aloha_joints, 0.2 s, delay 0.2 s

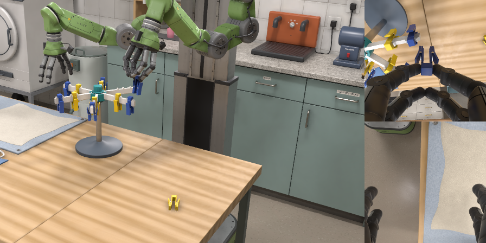R joints 46 -21 68 67 117 151 67, 346 -473 165, 0 0 -100, 100 7 0, 126, tips 18 -74 147, 18 74 147, -18 74 147, -18 -74 147. L joints -19 -14 77 67 48 -135 -36, 545 44 310, 41 -11 -91, 24 97 -1, 11, tips 18 15 147, 18 -12 147, -18 -7 145, -18 7 145. Torso joints 844. Base. Camera 1740 828 741, -83 -42 -38, -47 88 5
[-0.334, -0.237, 1.351, 1.175, 0.841, -2.348, -0.622, 0.09, 0.018, 0.015, 0.147, 0.018, -0.012, 0.147, -0.018, -0.007, 0.145, -0.018, 0.007, 0.145, 0.807, -0.364, 1.190, 1.164, 2.045, 2.643, 1.164, 1.00, 0.018, -0.074, 0.147, 0.018, 0.074, 0.147, -0.018, 0.074, 0.147, -0.018, -0.074, 0.147, 0.844, 0.000, 0.000, 0.000]

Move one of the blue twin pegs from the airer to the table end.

[-0.206, -0.136, 1.099, 1.212, 0.605, -2.021, -0.784, 0.00, 0.018, 0.009, 0.144, 0.018, -0.004, 0.144, -0.018, -0.005, 0.144, -0.018, 0.005, 0.144, 0.807, -0.365, 1.190, 1.164, 2.044, 2.644, 1.164, 1.00, 0.018, -0.074, 0.147, 0.018, 0.074, 0.147, -0.018, 0.074, 0.147, -0.018, -0.074, 0.147, 0.844, 0.000, 0.000, 0.000]
